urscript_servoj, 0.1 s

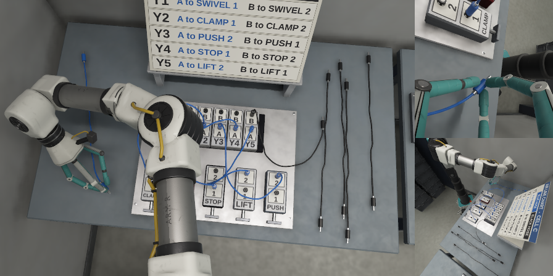R joints 80 40 -105 72 -71 98 91, 422 -217 84, -61 1 -80, -39 86 31, 11, tips 0 -13 198, 8 5 198, -11 6 199. Torso joints 435. Base. Camera 148 -366 1083, 19 -15 -97, -64 -77 -1
servoj([1.3946, 0.6977, -1.8355, 1.2549, -1.2407, 1.7142, 1.5825])
rq_move(240)
set_thumb([0.000, -0.013, 0.198])
set_index([0.008, 0.005, 0.198])
set_middle([-0.011, 0.006, 0.199])
set_torso([0.435])
set_base([0.000, 0.000, 0.0000])

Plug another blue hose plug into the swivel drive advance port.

servoj([1.4250, 0.7073, -1.8566, 1.3703, -1.3126, 1.7356, 1.5317])
rq_move(245)
set_thumb([0.000, -0.011, 0.198])
set_middle([-0.009, 0.003, 0.198])
set_base([0.000, 0.000, 0.0001])
